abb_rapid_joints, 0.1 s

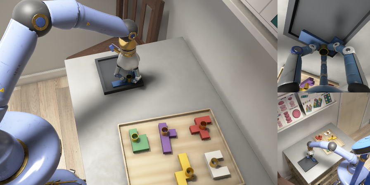R joints -45 49 -22 81 21 54 13, 530 289 46, 1 1 -100, 100 9 1, 25, tips 0 -22 145, 17 10 145, -17 10 145. Torso joints 543. Base. Camera 393 -410 864, 15 59 -79, 97 -24 1
MoveAbsJ [-45.4,49.0,-22.2,80.9,20.9,53.6,12.6], vmax, fine, tool0;
g_MoveTo 25.0;
Set_thumb [0.0,-21.5,145.2];
Set_index [17.3,10.0,145.0];
Set_middle [-17.0,10.4,145.1];
Set_torso [543.3];
Set_base [0.0,0.0,0.0];

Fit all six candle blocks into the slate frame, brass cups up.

g_MoveTo 39.0;
Set_thumb [0.0,-27.5,146.2];
Set_index [24.3,14.0,146.0];
Set_middle [-24.0,14.4,146.1];
